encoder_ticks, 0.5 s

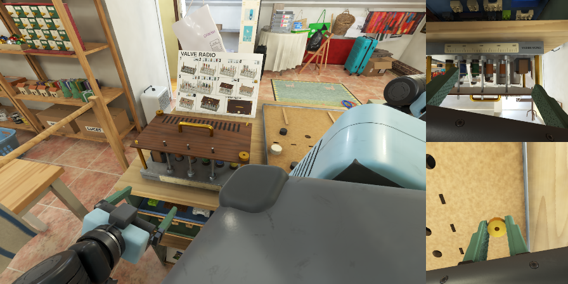R joints -52 32 93 108 83 -102 -71, 7 -673 940, 0 0 -100, -49 87 0, 25. L joints 107 14 -98 117 -156 40 -130, 411 -170 955, 33 -83 -45, 94 26 20, 110. Torso joints 410. Base. Head -55 40. Camera 160 -70 1326, 44 -63 -64, -82 -57 0
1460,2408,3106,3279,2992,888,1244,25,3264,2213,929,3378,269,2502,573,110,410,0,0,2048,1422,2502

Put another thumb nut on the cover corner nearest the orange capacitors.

1443,2474,3179,3402,3076,820,1438,19,3264,2213,929,3378,269,2502,573,110,410,0,0,2048,1423,2502
